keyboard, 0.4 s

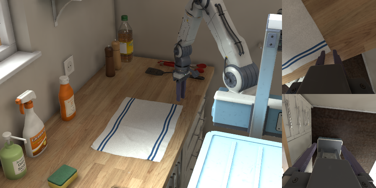R 594 741 1498, 0 100 0, 94 0 -34, 80. L 172 893 1522, 0 100 0, 65 0 76, 24. Camera 1850, -1 50 87, 100 2 0

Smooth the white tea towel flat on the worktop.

L> d9 f21 s5 k1
